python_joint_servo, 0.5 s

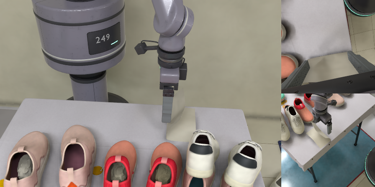R joints 7 55 88 -11 43 -63, 547 -65 721, 0 0 -100, -70 71 0, 104. Torso joints 45. Camera 1000 -561 1287, -59 52 -62, 65 76 1
arm.servo_j([0.126, 0.959, 1.540, -0.191, 0.747, -1.098])
arm.gripper.move(0.104)
torso.move(0.045)

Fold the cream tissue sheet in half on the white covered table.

arm.servo_j([0.098, 1.053, 1.413, -0.202, 0.788, -1.057])
